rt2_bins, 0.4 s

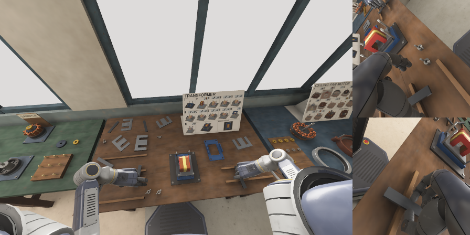R 246 -386 812, 0 0 -100, -1 100 0, 6, tips 18 31 107, 18 61 109, 6 45 63, -10 43 56, -22 42 51. L 269 193 863, 12 -1 -99, 9 100 0, 96, tips 15 12 123, 23 -106 124, 6 -106 125, -10 -40 66, -21 -39 60. Base. Camera 109 -9 1541, 65 -7 -76, -10 -99 0

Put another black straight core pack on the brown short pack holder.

0 128 128 128 128 128 128 222 128 121 130 127 136 130 128 128 128 128 127 128 128 128 128 128 128 128 128 128 128 1 128 128 128 128 128 128 128 128 128 128 128 128 128 128 128 128 128 128
